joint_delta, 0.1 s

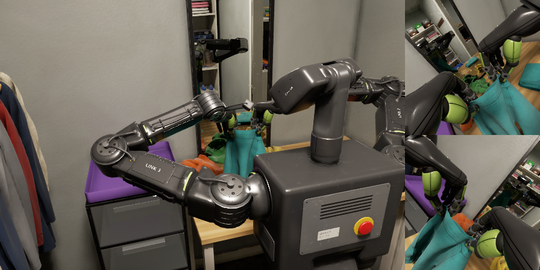R joints 114 37 -82 128 69 -70 78, 409 3 1161, 22 25 -94, 86 40 31, 0, tips 15 40 124, 22 55 126, 3 53 126, -13 47 122, -28 49 110. L joints 109 56 -75 132 77 -67 62, 407 89 1164, 21 -26 -94, -86 40 -31, 0, tips 15 -41 124, 21 -55 126, 4 -55 125, -12 -49 122, -27 -51 109. Torso joints 407. Base. Camera -518 382 1580, 90 -18 -40, -22 -97 -6

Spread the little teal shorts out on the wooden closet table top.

Rt500509497i499492497m500497499r500501500l500501500 Lt501494499i499506498m500501500r500500500l500500500 B500500500
